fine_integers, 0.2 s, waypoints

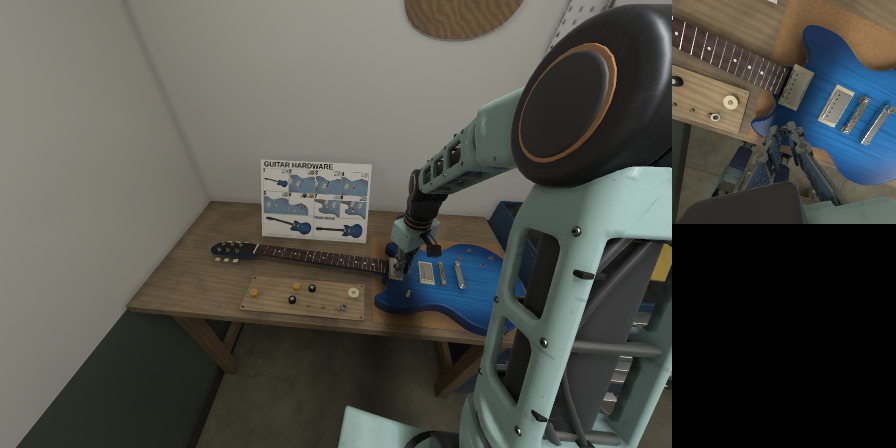R 453 81 139, 0 0 -100, 70 -72 0, 14. Base. Head 15 42. Camera 1 157 687, 72 19 -67, 26 -97 0
45276,8139,13877,29100,11833,77,1426,0,0,0,2616,7332

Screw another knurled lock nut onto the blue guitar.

47345,411,13877,29368,11024,35,1032,-28,29,3,2613,7332
